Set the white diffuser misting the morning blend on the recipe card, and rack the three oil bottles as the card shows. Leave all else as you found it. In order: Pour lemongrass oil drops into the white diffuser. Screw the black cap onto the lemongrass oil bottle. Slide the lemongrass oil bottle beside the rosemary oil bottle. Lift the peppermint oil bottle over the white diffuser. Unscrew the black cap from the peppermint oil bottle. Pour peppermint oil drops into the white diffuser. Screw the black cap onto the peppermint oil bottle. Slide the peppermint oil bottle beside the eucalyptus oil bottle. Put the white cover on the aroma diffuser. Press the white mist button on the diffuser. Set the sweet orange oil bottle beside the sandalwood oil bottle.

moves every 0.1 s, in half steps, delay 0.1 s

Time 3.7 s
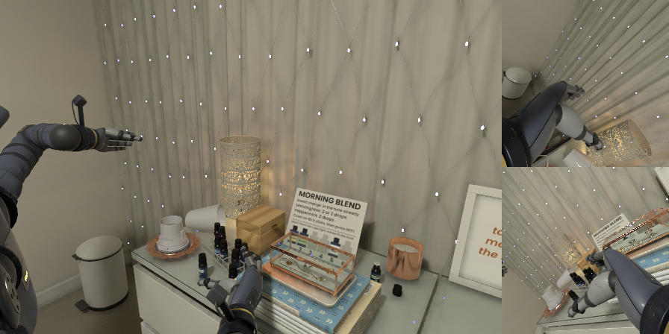C517 R483603399444513582577474558096t515488623i521606624m504606625r487607622l472604602e434649313 L403549498583522551553491416096t515512623i521394624m504394625r487393622l472396602e319551502

hold
R500498500 L500496500
R500490500e500490500 L500490500e500490500
R500478500e500478500 L500480500e500478500
R500468500e498468500 L500470500e500468500
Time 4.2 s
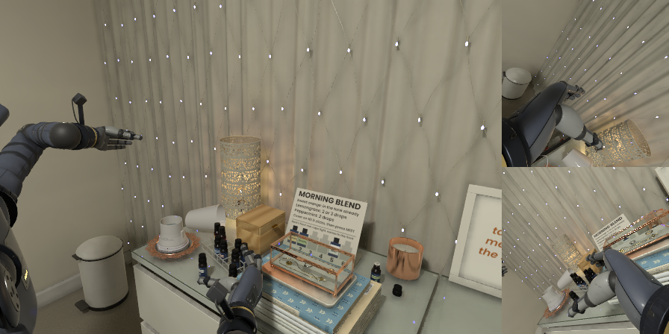C517 R483602399444513582577474558096t515488623i521606624m504606625r487607622l472604602e434648313 L404547498583522551553491416096t515512623i521394624m504394625r487393622l472396602e319550502

R500460500e500462500 L498460500e500462500
R500452500e504458499 L498452500e500456500
R500452500e504456499 L500450500e500456498
R500454500e502458500 L500452498e502456500
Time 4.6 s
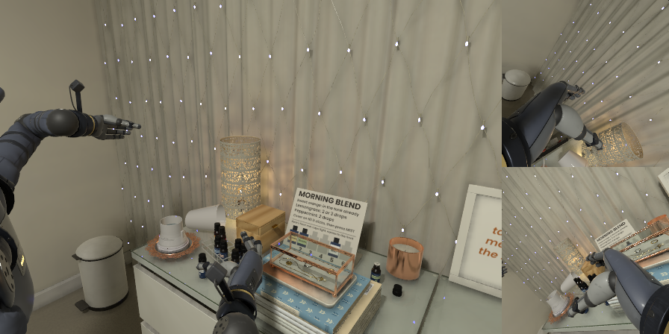C517 R483592399444513582577474558096t515488623i521606624m504606625r487607622l472604602e435640313 L403538498583522551554491416096t515512623i521394624m504394625r487393622l472396602e319542502

R500456500e500458500 L500458498e500458500
R500458500e500458500 L500460500e500458500
R498458500e498458500 L500458500e500458500
R500458500e498458500 L500458500e500458500
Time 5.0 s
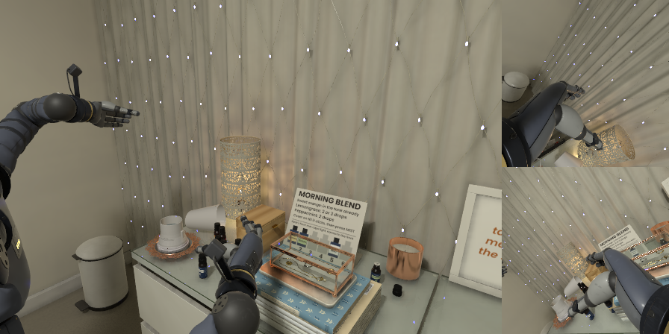C517 R483582399444513582577474558096t515488623i521606624m504606625r487607622l472604602e435631313 L403528498583522551553491416096t515512623i521394624m504394625r487393622l472396602e319532502

R500458498e500458500 L500458500e500458500
R500460500e500460500 L500460500e500460500
R500460500e500460500 L500458500e500460500
R500460500e498460500 L500460500e500460500
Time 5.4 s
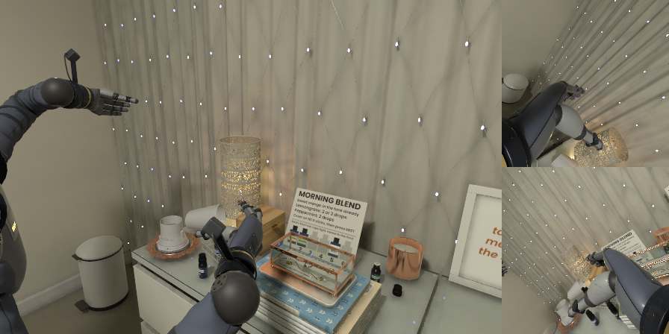C517 R483573399444513582577474558096t515488623i521606624m504606625r487607622l472604602e435621313 L404519498583522551553491416096t515512623i521394624m504394625r487393622l472396602e319523502

R500460500e498460500 L500460500e500460500
R500460500e500460500 L500460500e500460500
R500460500e500460500 L500460500e500460500
R500458500e500460500 L500458500e500460500
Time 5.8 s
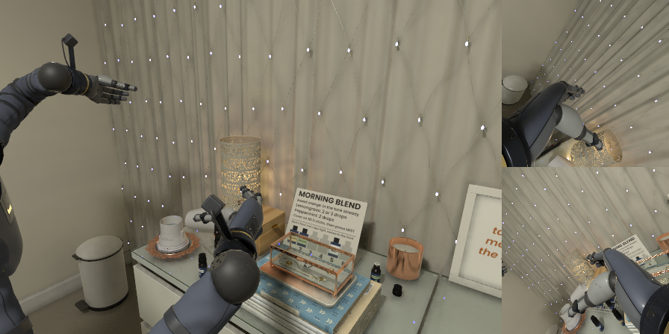C517 R483564399444513582577474558096t515488623i521606624m504606625r487607622l472604602e435612313 L404510498583522551554491416096t515512623i521394624m504394625r487393622l472396602e319514502

R500460500e498460500 L498460500e500460500
R500460500e498460500 L498460500e500460500
R500458500e500460500 L500460500e500458500
R500460500e500460500 L500460500e500458500
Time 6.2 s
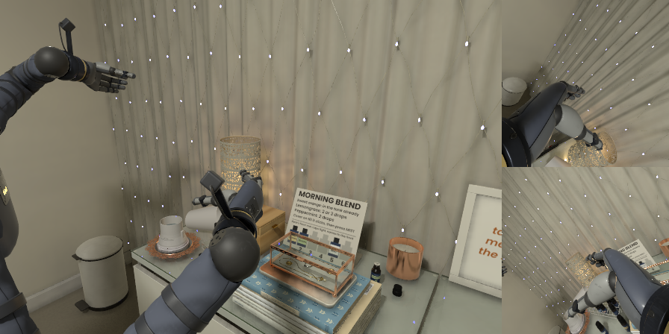C517 R483555399444513582577474558096t515488623i521606624m504606625r487607622l472604602e435603313 L403501498583522551554491416096t515512623i521394624m504394625r487393622l472396602e319505502

R500466500e496462499 L500464500e500460500
R498474500e492466501 L500474500e500466502
R498484500e494478501 L500484500e500480502
hold
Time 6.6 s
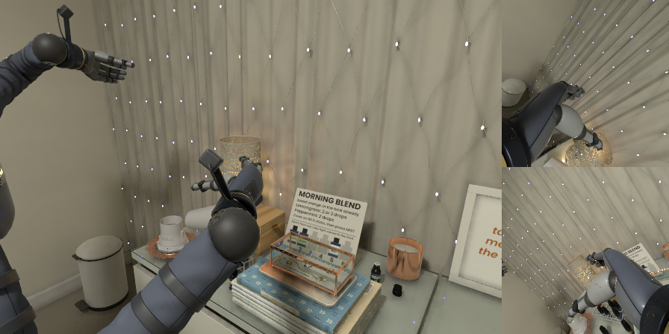C517 R483548399444513582577474558096t515488623i521606624m504606625r487607622l472604602e434595313 L403494498583522551553491416096t515512623i521394624m504394625r487393622l472396602e319497502

hold
hold
hold
R500498498
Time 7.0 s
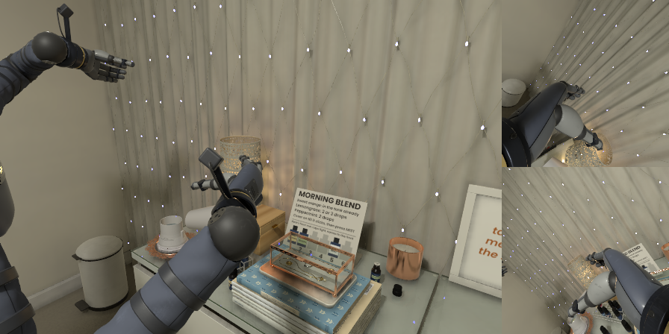C517 R483548399444513582577474558096t515488623i521606624m504606625r487607622l472604602e434594313 L404494498583522551553491416096t515512623i521394624m504394625r487393622l472396602e319496502

B500500499
B500500493
B500500483
B500500472
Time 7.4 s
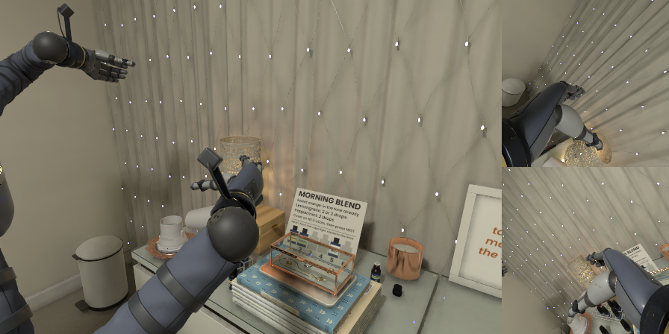C517 R483548397445513582578474557096t515488623i521606624m504606625r487607622l472604602e433594312 L405494498584522550552491415096t515512623i521394624m504394625r487393622l472396602e320496502

L503500496 B500500462
B500500453
R501500496 L502500498 B500500445
B500500438
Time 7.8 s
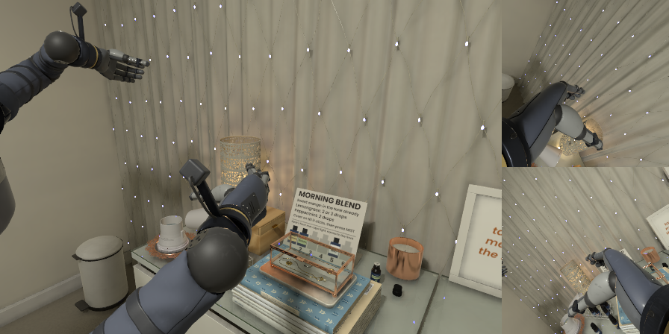C517 R486548381455513589585474547096t515488623i521606624m504606625r487607622l472604602e427594304 L421494490589522539541491409096t515512623i521394624m504394625r487393622l472396602e335496505

B500500432
L500498498 B500500427
B500500424
B500500422
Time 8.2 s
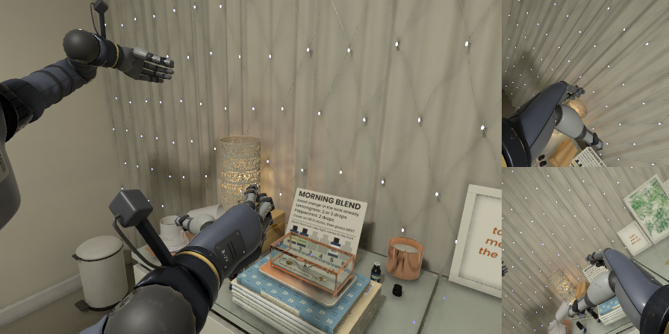C517 R485548353475513596593474528096t515488623i521606624m504606625r487607622l472604602e412594291 L445494473596522519521491403096t515512623i521394624m504394625r487393622l472396602e363496507

B500500421
B500500421
B500500424
B500500428
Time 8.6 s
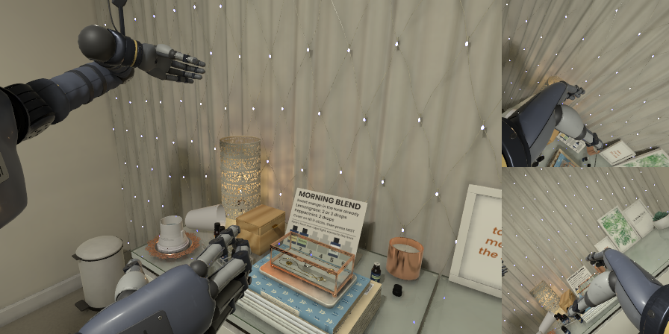C517 R478548322499513599596474505096t515488623i521606624m504606625r487607622l472604602e391594279 L467494449597522496497491400096t515512623i521394624m504394625r487393622l472396602e396496500

B500500433
B500500440
B500500447
B500500456
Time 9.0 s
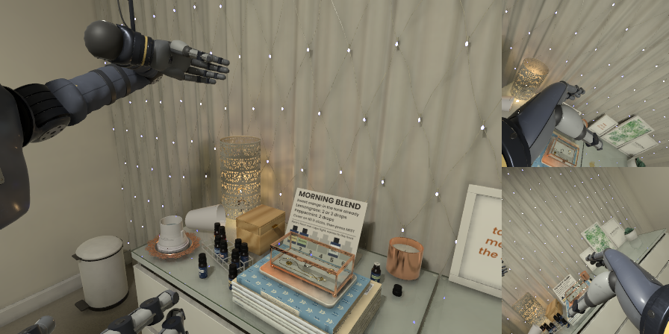C517 R466548299518513598595474486096t515488623i521606624m504606625r487607622l472604602e372594274 L481494425595522477478491403096t515512623i521394624m504394625r487393622l472396602e422496489

B500500465
L500500502 B500500475
R502498502 L499500504 B500500485
R501498504 B502500495
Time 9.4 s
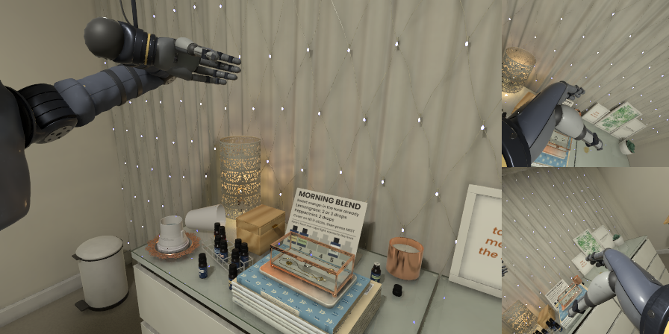C517 R458548288528513595594474476096t515488623i521606624m504606625r487607622l472604602e361594272 L485494412592522467469491405096t515512623i521394624m504394625r487393622l472396602e435496481

R501500504 B509500500
B521500501
B535500500
B546500500
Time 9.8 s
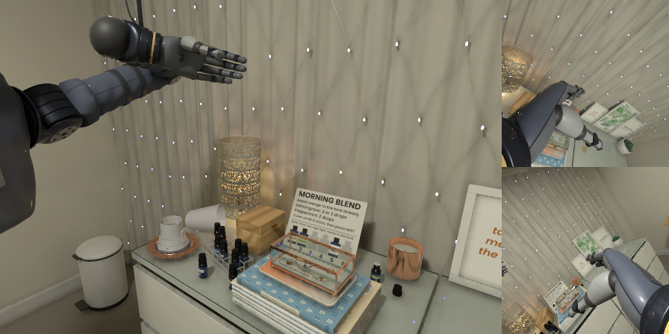C517 R463548287528513595593473476096t515488623i521606624m504606625r487607622l472604602e365594271 L490493411592522467468491406096t515512623i521394624m504394625r487393622l472396602e440496479

B555500500
B560500499
B561500499
L498500502 B559500499
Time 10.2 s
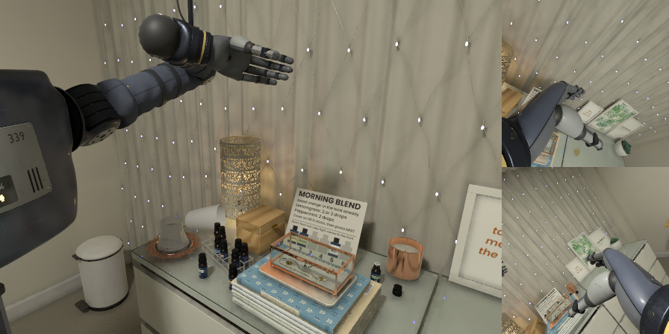C517 R488548280528513595593474476096t515488623i521606624m504606625r487607622l472604602e387594266 L516494404592522467468491406096t515512623i521394624m504394625r487393622l472396602e463496473

B555500500
B547500500
B537500500
R494496501 B524500499
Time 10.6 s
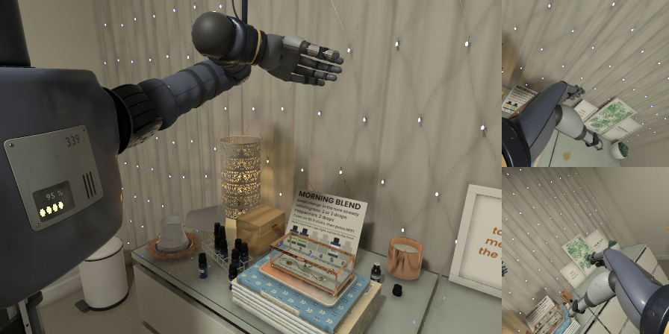C517 R511549275528513595594474476096t515488623i521606624m504606625r487607622l472604602e410594260 L538495398592523467468491406096t515512623i521394624m504394625r487393622l472396602e486496468

B510500500
B502500504
B499500511
B499500520
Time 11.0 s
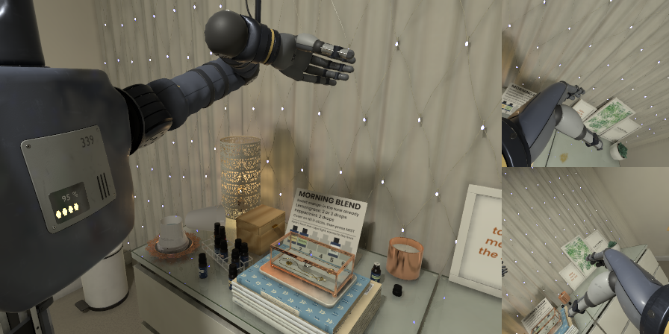C517 R514548274528513595594474476096t515488623i521606624m504606625r487607622l472604602e416594258 L541494398592522467469491405096t515512623i521394624m504394625r487393622l472396602e492496466

B500500528
B500500536
R502500502 L502500502 B500500544
L495498503 B500500551
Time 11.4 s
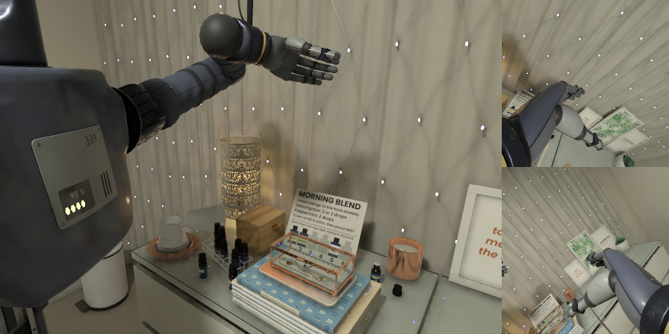C517 R522548284519513597595474485096t515488623i521606624m504606625r487607622l472604602e424594259 L537494410594522476477491403096t515512623i521394624m504394625r487393622l472396602e482496472

B500500557
R502500502 B500500562
B500500567
L500500502 B500500572
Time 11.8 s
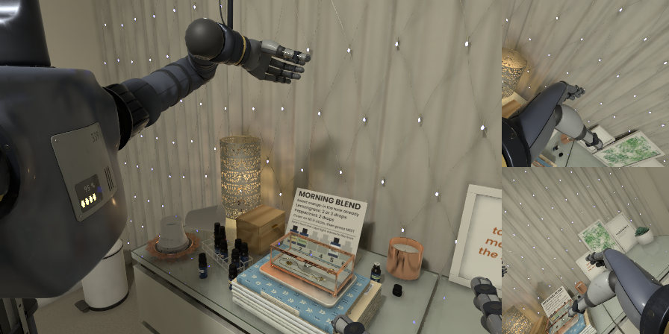C517 R533548306501513599596474502096t515488623i521606624m504606625r487607622l472604602e440594263 L524494432597522493495491400096t515512623i521394624m504394625r487393622l472396602e461496483

B500500576
B500500579
B500500581
B500500582
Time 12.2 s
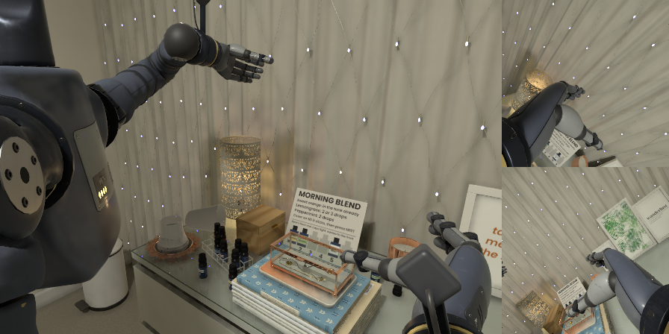C517 R541548336478513597593474525096t515488623i521606624m504606625r487607622l472604602e461594272 L503494457596522516519491402096t515512623i521394624m504394625r487393622l472396602e430496491

R500500500 B500500582
B500500581
B500500580
B500500577
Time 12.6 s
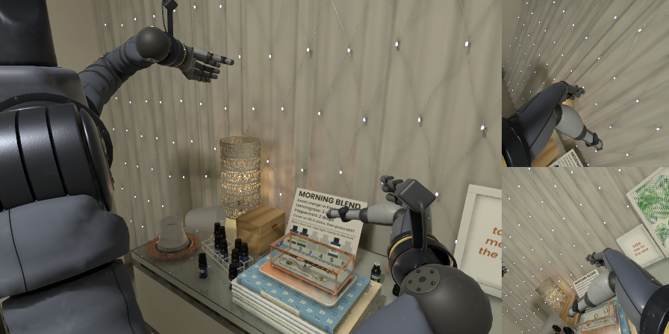C517 R542548369454513588584474547096t515488623i521606624m504606625r487607622l472604602e480594287 L475494477589522539542491410096t515512623i521394624m504394625r487393622l472396602e396496492

B500500574
B500500570
B500500565
B500500559
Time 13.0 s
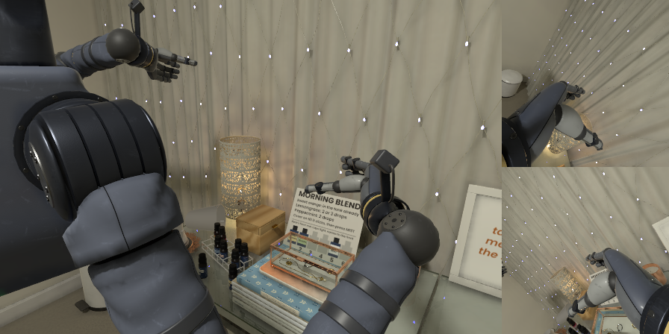C517 R535548397436513576572474565096t515488623i521606624m504606625r487607622l472604602e494594305 L446494488578522558561491421096t515512623i521394624m504394625r487393622l472396602e365496485

R500500498 B500500553
L502500498 B500500547
R500500498 B500500540
B500500531
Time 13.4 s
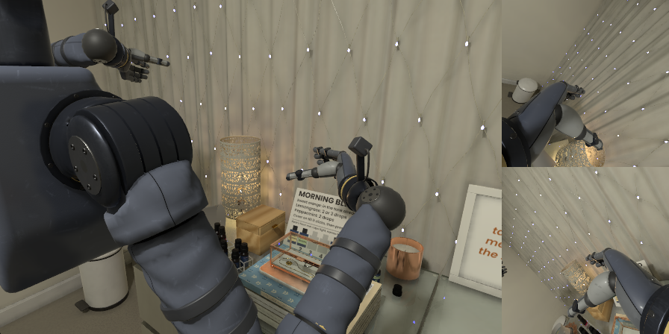C517 R527548416425513565561474575096t515488623i521606624m504606625r487607622l472604602e501594319 L425494492568522570573491432096t515512623i521394624m504394625r487393622l472396602e344496476

B500500523
R502500498 B500500515
R503500496 L504500499 B500500507
hold
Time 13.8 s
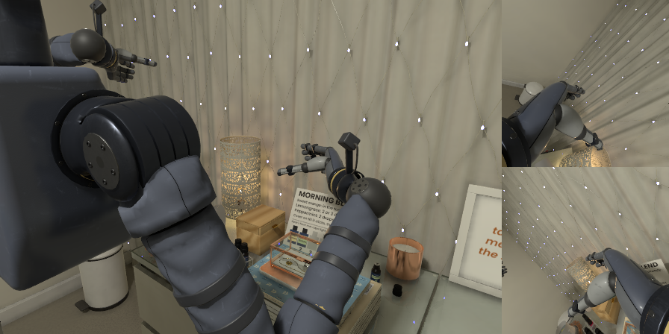C517 R523548423421513560556474579096t515488623i521606624m504606625r487607622l472604602e503594326 L417494493564522574577491437096t515512623i521394624m504394625r487393622l472396602e336496470

hold
hold
hold
hold
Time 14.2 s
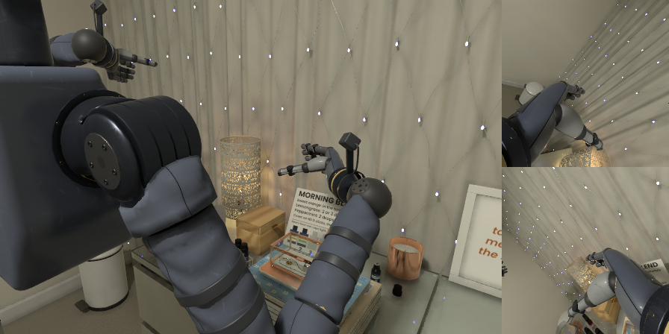C517 R523548423421513560556474579096t515488623i521606624m504606625r487607622l472604602e503594326 L417494492563522574577491437096t515512623i521394624m504394625r487393622l472396602e336496470

hold
Li501500500m501500500r500516501l500505502
Li502500500r500543492l502529507
Lm502500500r502562465l506558491
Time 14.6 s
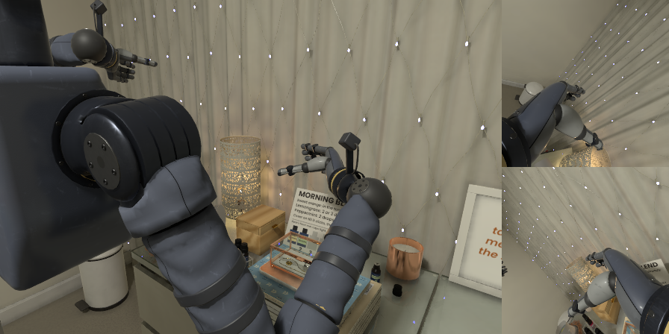C517 R523548423421513560556474579096t515488623i521606624m504606625r487607622l472604602e503594326 L417494492563522574577491437096t515512623i522395624m504394625r487403622l472399604e336496470

Li502500500r503548448l507559463
Ll505533455
Ll501507468
Ll500499489
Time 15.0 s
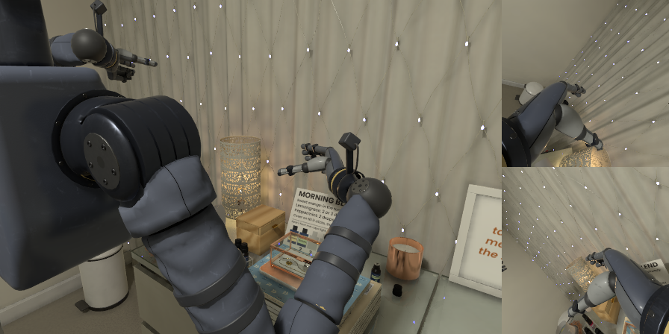C517 R523548423421513560556474579096t515488623i521606624m504606625r487607622l472604602e503594326 L417494493563522574577491437096t515512623i524395624m506394625r490460572l479462568e336496470

Lr500500495l500500495
hold
Ri501500500m501500500r500484501l500495502 Lr500500498
Ri502500500r500456492l502471507 Lr500500499
